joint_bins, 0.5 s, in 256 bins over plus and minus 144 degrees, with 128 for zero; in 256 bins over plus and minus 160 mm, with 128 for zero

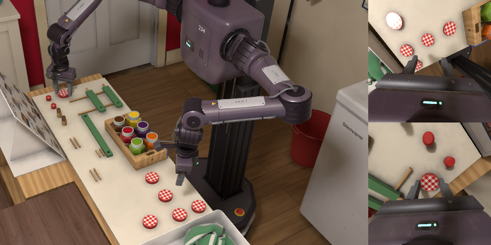R joints 96 53 -126 77 -60 10 -110, 516 -399 30, 0 0 -100, 72 -69 0, 48. L joints 120 79 -128 116 -74 9 -83, 393 331 138, 0 -17 -99, -50 -86 15, 62. Torso joints 692. Base. Camera 1030 1237 1280, -44 -63 -64, -85 53 7

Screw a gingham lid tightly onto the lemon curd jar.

134 129 129 145 124 123 120 89 128 128 128 128 128 128 128 143 128 128 128 128
